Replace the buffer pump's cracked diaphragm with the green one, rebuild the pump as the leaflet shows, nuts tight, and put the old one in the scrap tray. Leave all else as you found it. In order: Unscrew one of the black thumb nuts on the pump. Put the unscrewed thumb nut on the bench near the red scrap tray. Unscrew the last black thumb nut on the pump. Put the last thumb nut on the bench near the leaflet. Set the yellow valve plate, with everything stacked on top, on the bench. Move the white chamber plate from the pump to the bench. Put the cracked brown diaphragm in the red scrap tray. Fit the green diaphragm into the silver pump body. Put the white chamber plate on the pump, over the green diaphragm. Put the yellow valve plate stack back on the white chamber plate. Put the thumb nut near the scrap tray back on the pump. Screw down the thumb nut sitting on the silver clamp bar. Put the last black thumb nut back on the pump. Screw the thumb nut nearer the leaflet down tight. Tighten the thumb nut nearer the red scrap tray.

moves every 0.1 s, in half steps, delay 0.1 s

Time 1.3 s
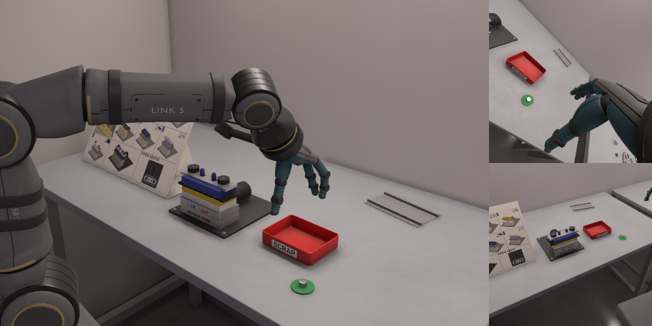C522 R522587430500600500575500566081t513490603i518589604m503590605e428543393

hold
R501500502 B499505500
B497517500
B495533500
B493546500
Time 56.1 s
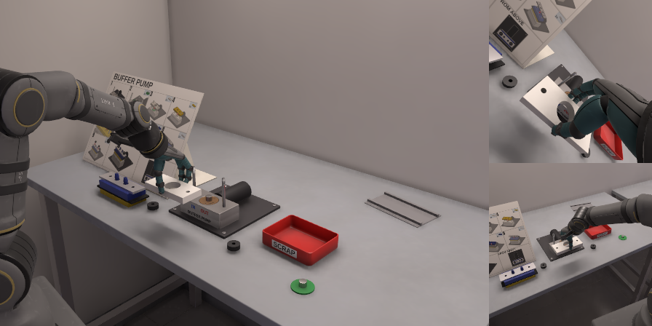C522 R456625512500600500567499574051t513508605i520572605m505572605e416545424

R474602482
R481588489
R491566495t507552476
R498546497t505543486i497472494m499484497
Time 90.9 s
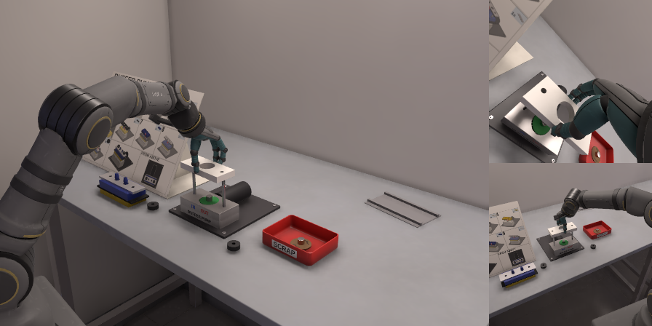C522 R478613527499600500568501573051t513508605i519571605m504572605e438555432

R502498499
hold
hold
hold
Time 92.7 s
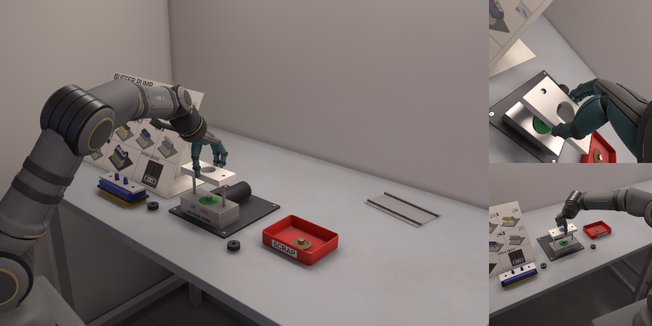C522 R478615527499600500568501574051t513508605i519571605m504572605e438555432

R500526500
R500554500
R500574500e513512510
R502570499e513512510
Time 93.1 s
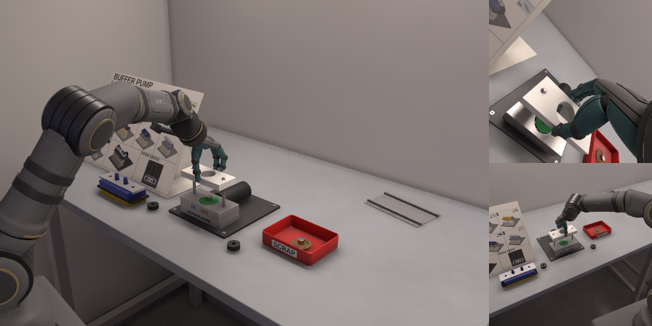C522 R478622527499600500568501574051t513508605i519571605m504572605e439556434

R500558497e510510510
R500542497t505543487i498473494m499485497e506508508
R500522497t501515499i499490500m500495500e504504505
Rt500499500i500501500m500501500e501502502
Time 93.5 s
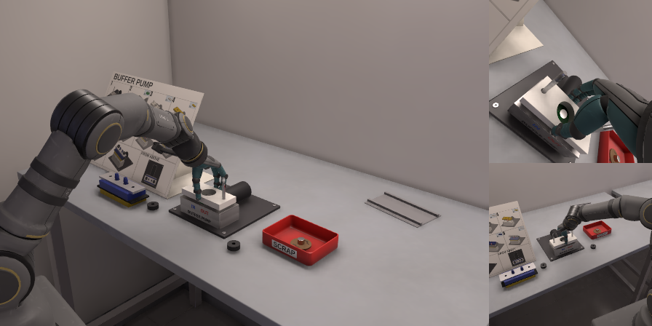C522 R478632526499600500568501574051t513507605i519571605m504572605e440557435

Rt500499500i501501500
Rt500499500i501502500m500502500
Rt500499500i500502500m500502500
R500502500t500496499i500505500m500505500
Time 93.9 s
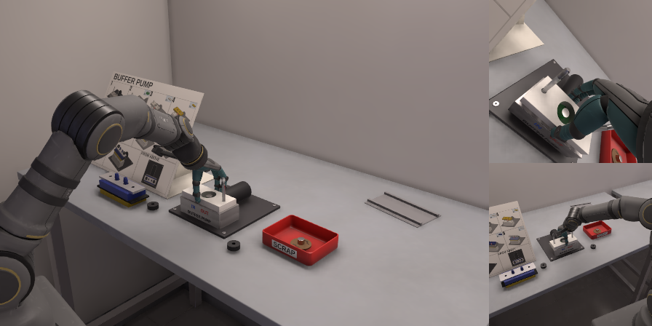C522 R478632526499600500568500574057t513505605i519574605m504574605e440558435

Rt500490499i499511500m500512500
Rt500492500i499514499m500516500
Rt500496500i498510499m499518499
R503502500500500500500i499500500m499519499
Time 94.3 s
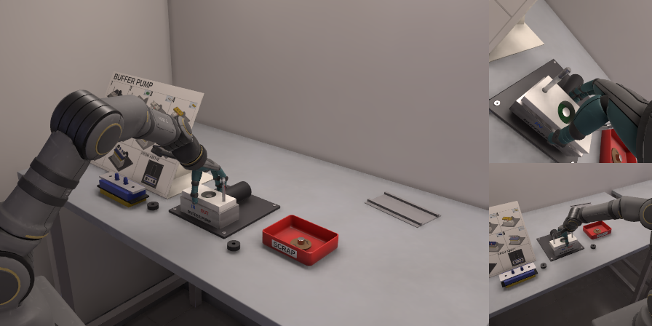C522 R478632526500600500568500574078t513496604i518588605m504587606e440558435

Rt500502500i500494501m499504499
Rm500498500
Rt500501500i500495500m500493501
Rm500492501
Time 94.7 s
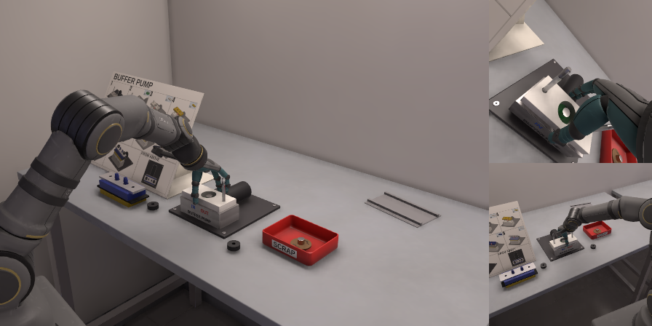C522 R478632526500600500568500574075t513498604i518583605m503590605e440557435

Rm500493500
R500494500t500501500i500497500m500497500
R498464501m500495500
R494430505m500495500
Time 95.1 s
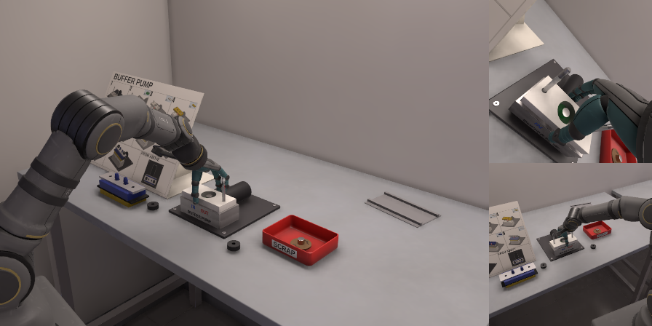C522 R478631527500600500568500574070t513499604i518579605m503584605e440557435

R474408512
R451410525
R424430539
R407456547
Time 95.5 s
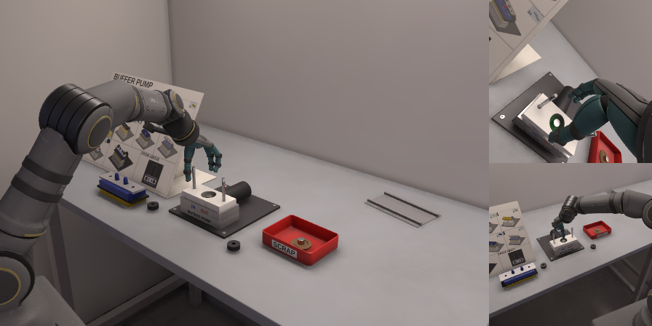C522 R472617530500600500568500574067t513499604i518579605m503579605e436555434

R398482551500498500500e477502533
R395498554e482508539
R394512552e481512545
R394520552e478516550
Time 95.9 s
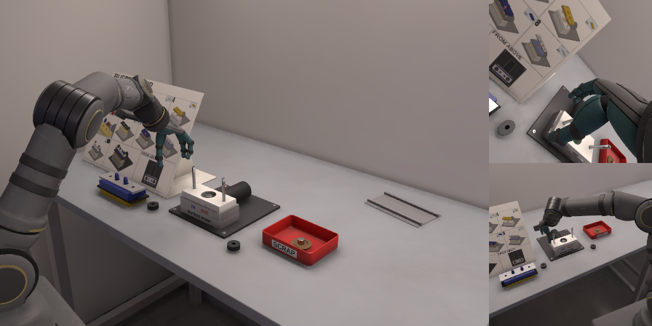C522 R451614540500600500567500574067t513499604i518579605m503579605e431555441

R395528551e477522556
R396532552
R398536551
R401540549500498500500
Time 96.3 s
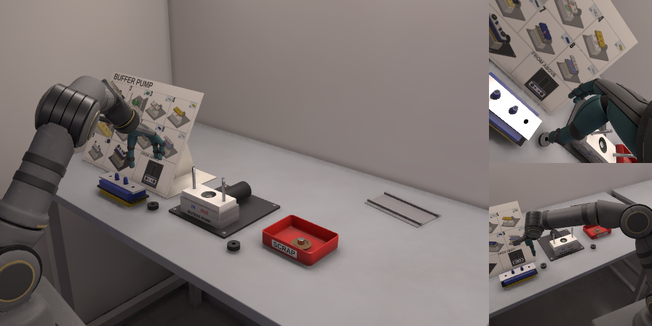C522 R431619550500600500567500574067t513499604i518579605m503579605e426560452

R412538543
R427534536
R456520521
R482508509
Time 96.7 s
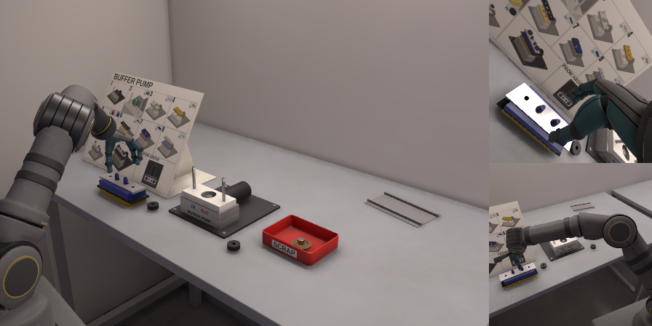C522 R417626557500600499567501575067t513499604i518579605m503579605e421565461

R498500501
hold
hold
R502534499
R502566499502502499500
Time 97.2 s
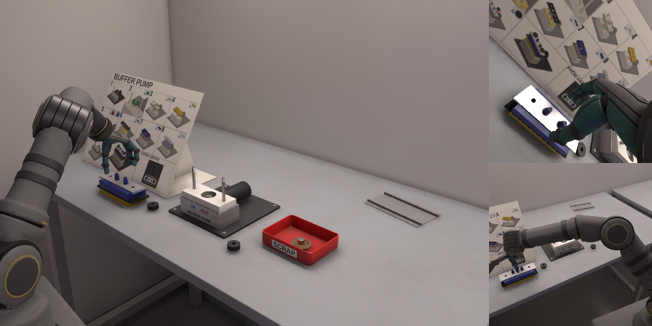C522 R417626557500600500567500575067t513499604i518579605m503579605e421566461

R500586497
R500578497e508522517
R500560497501500502500
R503542498
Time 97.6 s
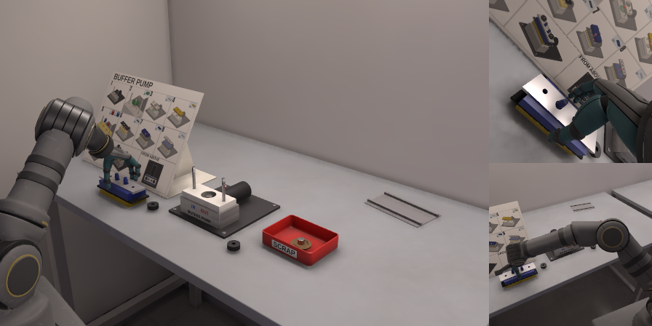C522 R417641557501600500567500574067t513499604i518579605m503579605e421570464

R502522499
hold
hold
Rt500504500i500497500m500497500
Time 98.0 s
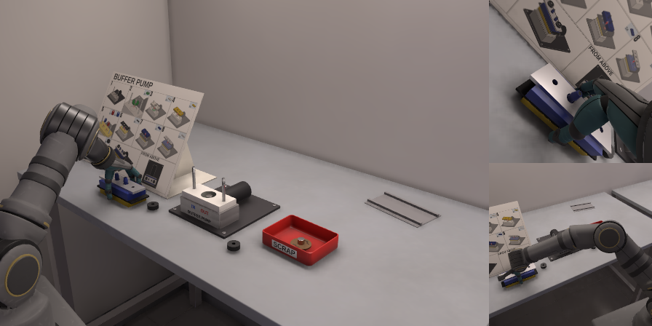C522 R417645557500600500567500574067t513500604i518579605m503579605e422571465

Rt500507500i500495500m500495500
Ri500495500m500495500
Rt500506500i500495500m500495500
R502500499t500501500i500495500m500495500
Ri500499500m500495500
